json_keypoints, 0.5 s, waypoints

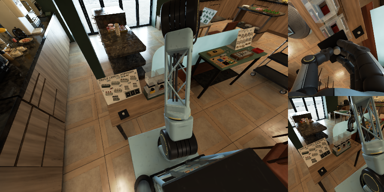R 679 -372 385, 4 -2 -100, 90 -42 5, 19, tips 0 -20 176, 30 11 177, 0 23 179, -30 13 177. Base. Camera 11 181 937, 57 -18 -80, -30 -96 0
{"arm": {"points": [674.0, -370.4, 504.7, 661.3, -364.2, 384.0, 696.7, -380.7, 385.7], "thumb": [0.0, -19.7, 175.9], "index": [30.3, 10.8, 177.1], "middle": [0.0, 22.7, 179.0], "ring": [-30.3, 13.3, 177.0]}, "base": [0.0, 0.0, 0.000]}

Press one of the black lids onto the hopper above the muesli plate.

{"arm": {"points": [698.5, -333.2, 479.0, 687.8, -329.4, 358.9, 709.7, -339.9, 359.1], "thumb": [0.0, -15.6, 174.9], "index": [30.3, 11.8, 177.1], "middle": [0.0, 13.7, 176.0], "ring": [-30.3, 13.9, 177.0]}}
